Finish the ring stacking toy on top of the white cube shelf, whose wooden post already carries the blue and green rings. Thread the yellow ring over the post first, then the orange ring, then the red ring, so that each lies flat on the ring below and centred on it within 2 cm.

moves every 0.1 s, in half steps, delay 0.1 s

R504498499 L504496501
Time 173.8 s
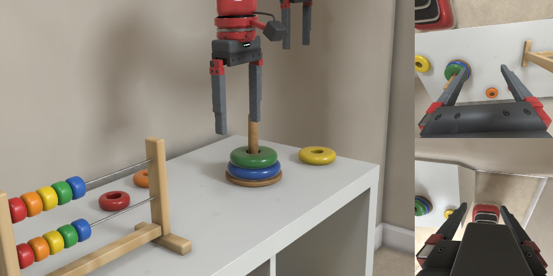C517 R557536574500600500567500574080e602461554 L513554456500600500433500426080e563483457

L508494508502492499500
L515490517504480501500
L524486529508460500500
R504496501 L533480541513442501500
Re495496503 L542478549516428500500e537512459
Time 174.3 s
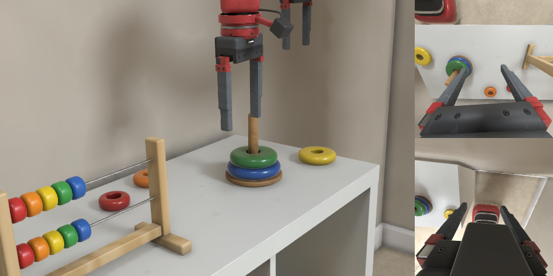C517 R557536574500600500567500574080e602461554 L516552460500600503448503415080e566483455

Re497496503 L546476558519420501500e542516454
Re496496501 L551482559520414499500e544522455
L554488562522414496500
L556496562523414494500
L557506560525414493500e549522473
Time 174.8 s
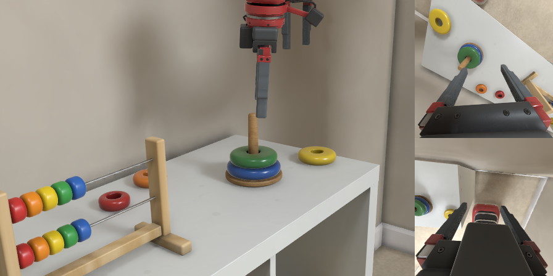C517 R557536574500600500567500574080e602460554 L526549473494599514505514401080e576487446

L556514558525414491500
L560524557526414489500
L564532556527416485500
L562540556527416485500
L561546552528416482500
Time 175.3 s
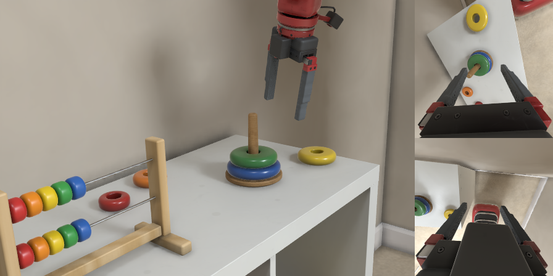C517 R557536574500600500567500574080e602460554 L538555485490596526562527426080e588493442

L561550550528418480500
L561552550529418478500
L558550547529420476500
L558550547530420472500
L554546548532422471500
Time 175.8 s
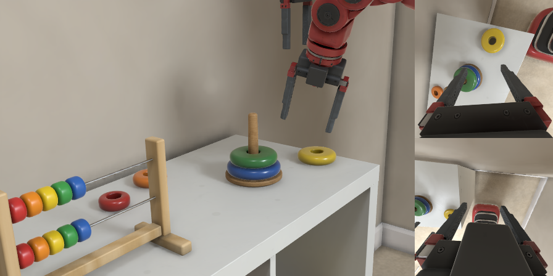C517 R557536574500600500567500574080e602460554 L550566495486592537595523480080e602506444

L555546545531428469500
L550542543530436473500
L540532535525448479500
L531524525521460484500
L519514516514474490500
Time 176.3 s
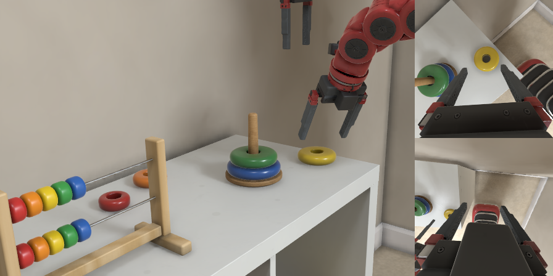C517 R557536574500600500567500574080e602460554 L560575503484586548596503526080e616516448

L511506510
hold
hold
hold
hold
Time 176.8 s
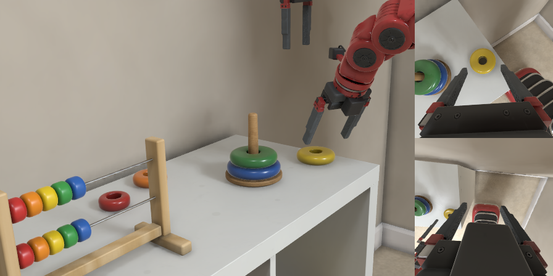C517 R557536574500600500567500574080e602460554 L561576504483585550595500532080e618517449

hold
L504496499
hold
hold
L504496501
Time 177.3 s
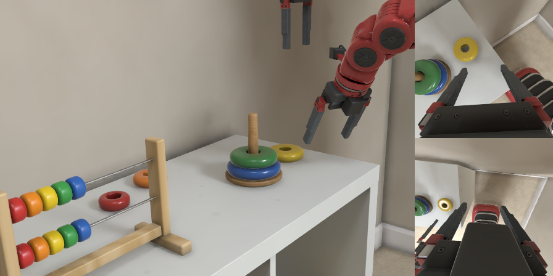C517 R557536574500600500567500574080e602460554 L561576504483585550595500532080e618517449

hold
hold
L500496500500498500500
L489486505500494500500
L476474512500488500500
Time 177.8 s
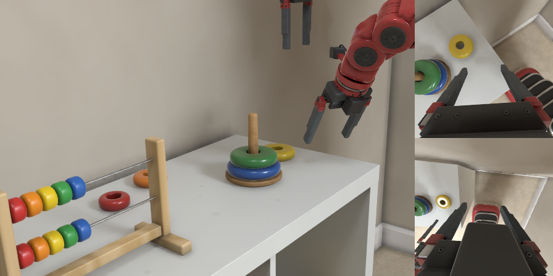C517 R557536574500600500567500574080e602460554 L560575505482585550594500534080e618517449

L455462524500478500500
L438462533500472500500e457496534
L431484535500468500500e455502541
L434510532500470500500e459508542
L450526523500476500500e475514538
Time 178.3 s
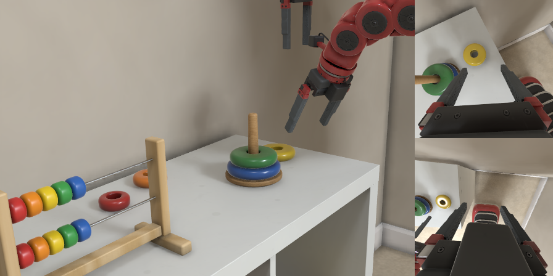C517 R557536574500600500567500574080e602460554 L549571510474585546587499550080e610517456

L467526517501482502500e487514528
L486518508e496510516
L497508503499494502500
hold
hold
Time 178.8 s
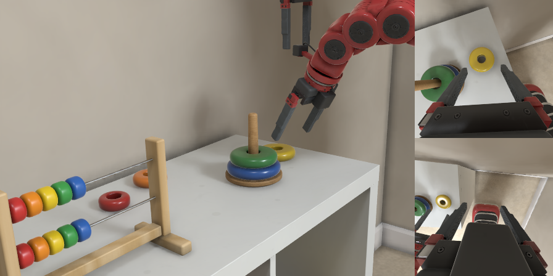C517 R557536574500600500567500574080e602460554 L544575513470585544582500557080e609519460

hold
L496518501
L488538503
L486560508
L487566512
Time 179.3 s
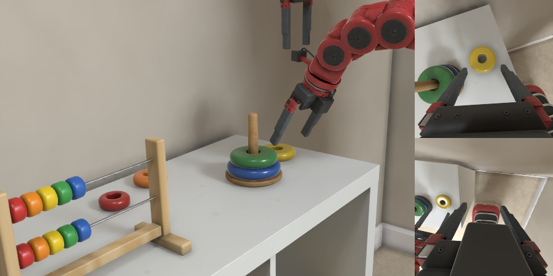C517 R557536574500600500567500574080e602460554 L542580513470585544582500557080e608521461

L487552520
L482534525
L483514529
L486506524
hold
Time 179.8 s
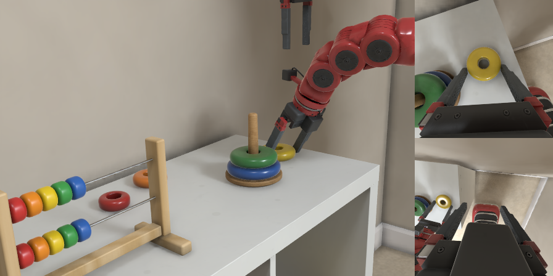C517 R557536574500600500567500574080e602460554 L539588518470585543582500557080e604523467

L496496509
hold
L501496502
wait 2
L503496497500506500500
L506496492500512500500
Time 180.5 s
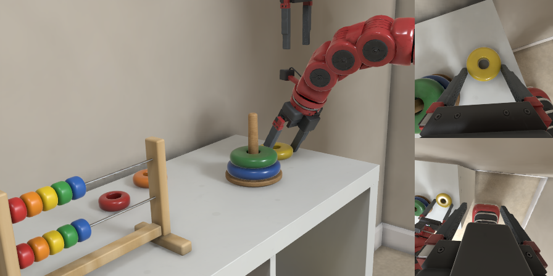C517 R557536574500600500567500574080e602460554 L538588519470585543582500557080e603523468

L506496490500520500500
L504496493500524500500
L501498496500524500500
L500498500500522500500
L500500506500518500500
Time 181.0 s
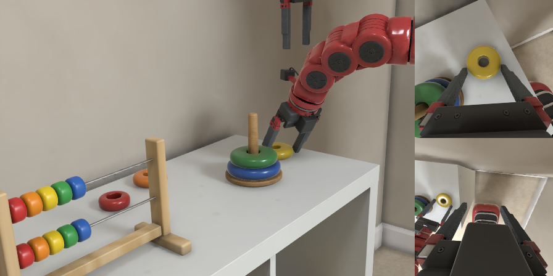C517 R557536574500600500567500574080e602460554 L538588518476585547590500544080e599522465

L499498511500516500500
L496496516
L494496518500506500500
L495496514
hold
